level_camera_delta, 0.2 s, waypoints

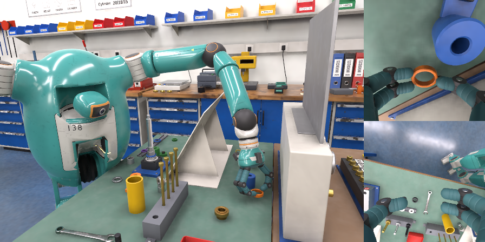R -484 151 566, 0 100 1, 4 -1 100, 47, tips 0 -33 130, 12 31 131, -12 31 131. L 220 443 719, 13 96 -26, 90 0 43, 31, tips 0 26 129, 12 -23 130, -12 -22 131. Base. Camera 457, -1 26 96, 100 4 0

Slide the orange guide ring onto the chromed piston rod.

R501500499500499498501t500501500i500499500m500500500 L491451498500501500486t500495498i500505499m500505498 B500500500
